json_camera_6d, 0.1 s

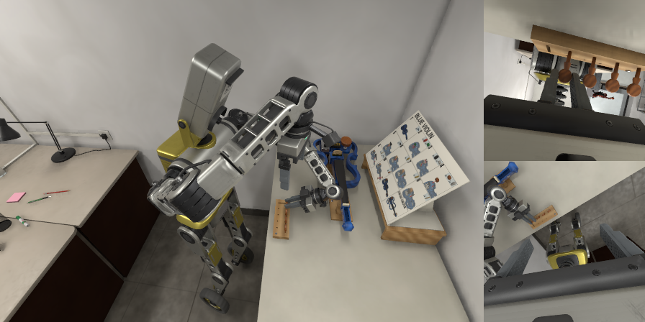R 133 22 618, 9 75 66, -47 62 -63, 110. L 208 192 1071, -82 31 48, -17 67 -73, 20. Base. Camera 931, -9 -75 -66
{"right": {"position": [0.133, 0.022, 0.618], "rotation": [0.880, 0.252, -0.403, -0.467, 0.617, -0.634], "gripper": 0.110}, "left": {"position": [0.208, 0.192, 1.071], "rotation": [0.541, 0.680, 0.495, -0.174, 0.666, -0.725], "gripper": 0.020}, "base": [0.000, 0.000, 0.000]}

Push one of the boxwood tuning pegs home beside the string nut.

{"right": {"position": [0.133, 0.022, 0.618], "rotation": [0.880, 0.251, -0.403, -0.467, 0.617, -0.634], "gripper": 0.110}, "left": {"position": [0.207, 0.181, 1.061], "rotation": [0.545, 0.681, 0.490, -0.174, 0.663, -0.728], "gripper": 0.000}, "base": [0.000, 0.000, 0.000]}
